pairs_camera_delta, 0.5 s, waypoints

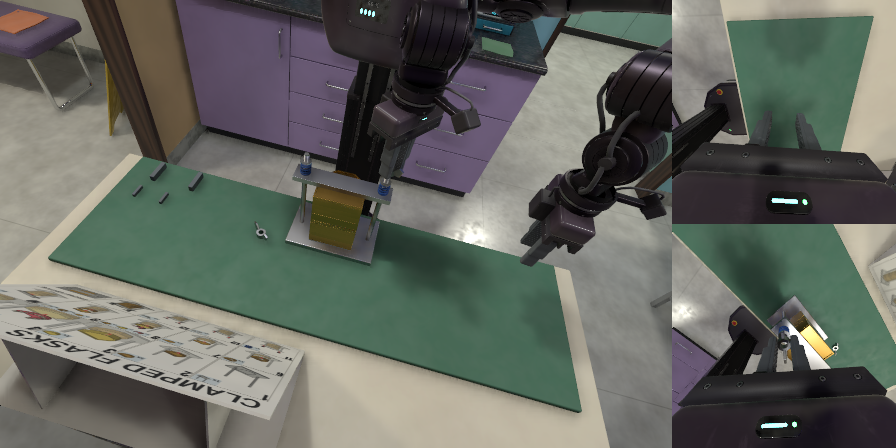R 92 -94 578, -12 62 77, -76 44 -48, 18. L 326 42 590, -12 62 78, -35 71 -62, 34. Base. Camera 1466, 12 -62 -77

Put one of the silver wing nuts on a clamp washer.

R: position x=-1 y=+1 z=+3 grip=-11 | L: position x=+0 y=+0 z=+0 rotation rx=+0.0 ry=+0.0 rz=+0.1 | base forward=+0 left=+0 turn_left=+0.0
